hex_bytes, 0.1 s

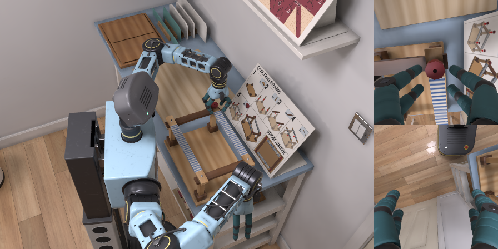R 173 1121 580, 0 100 0, -11 0 99, 112, tips 19 -66 131, 19 66 131, -19 66 131, -19 -66 131. L 144 1249 1155, 0 100 0, 96 0 29, 42, tips 19 29 132, 19 -29 132, -19 -28 131, -19 29 131. Base. Camera 2259, 1 76 65, 100 -1 0

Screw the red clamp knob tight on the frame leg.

8008008008008008000008008008008008008008008008008008008008068308008037FD53E9F8800800800800800800800800800800800800800800800
